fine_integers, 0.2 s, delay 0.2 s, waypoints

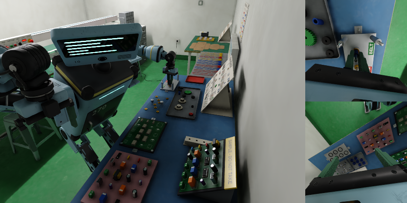R 378 -395 345, 0 0 -100, 0 100 0, 110. L 148 619 53, 1 0 -100, -100 0 -1, 14. Base. Camera 843 -562 682, -51 69 -51, 81 58 -2
37835,-39543,34499,0,31394,-4,11000,14774,61866,5337,-22221,22181,-89,1367,0,0,0

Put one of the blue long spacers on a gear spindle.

37839,-39494,34508,-9,31399,-10,11000,14772,61869,5337,-22219,22183,-125,2767,-6,6,0
